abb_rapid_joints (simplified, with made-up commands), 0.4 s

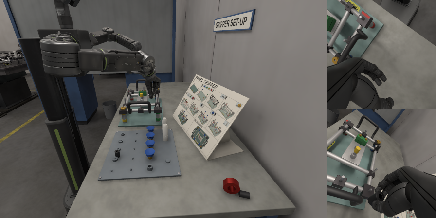R joints 84 77 -92 113 104 -50 -32, 453 -264 204, -1 0 -100, 49 87 -1, 12, tips 12 28 104, 20 54 105, 5 52 105, -9 35 47, -18 35 43. L joints 118 66 -130 117 81 -70 -54, 452 347 203, 29 66 -69, 9 70 71, 32, tips 12 -17 104, 20 -61 106, 5 -62 105, -8 -34 55, -18 -33 50. Torso joints 831. Base. Camera 357 -1027 477, 19 88 -43, 98 -21 -1
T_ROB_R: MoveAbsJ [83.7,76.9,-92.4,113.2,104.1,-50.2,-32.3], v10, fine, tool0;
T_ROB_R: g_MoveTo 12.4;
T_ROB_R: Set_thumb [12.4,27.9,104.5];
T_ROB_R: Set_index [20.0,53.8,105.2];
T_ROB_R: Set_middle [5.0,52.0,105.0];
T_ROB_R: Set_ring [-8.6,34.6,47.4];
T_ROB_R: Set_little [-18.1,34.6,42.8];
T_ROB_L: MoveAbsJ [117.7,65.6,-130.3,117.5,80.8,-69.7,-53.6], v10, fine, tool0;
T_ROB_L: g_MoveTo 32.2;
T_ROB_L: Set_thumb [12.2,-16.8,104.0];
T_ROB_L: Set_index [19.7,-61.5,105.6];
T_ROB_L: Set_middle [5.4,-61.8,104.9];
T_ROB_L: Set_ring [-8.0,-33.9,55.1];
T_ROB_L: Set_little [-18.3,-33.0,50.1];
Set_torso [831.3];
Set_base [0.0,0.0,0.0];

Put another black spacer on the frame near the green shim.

T_ROB_R: MoveAbsJ [84.4,59.3,-94.0,109.8,92.6,-46.4,-13.7], v300, fine, tool0;
T_ROB_R: g_MoveTo 0.0;
T_ROB_R: Set_thumb [12.8,37.9,101.5];
T_ROB_R: Set_index [19.6,48.7,103.3];
T_ROB_R: Set_middle [4.7,47.2,103.2];
T_ROB_R: Set_ring [-8.8,34.3,47.8];
T_ROB_R: Set_little [-17.9,35.1,42.3];
T_ROB_L: MoveAbsJ [117.8,65.7,-130.3,117.6,80.7,-69.7,-53.6], v10, fine, tool0;
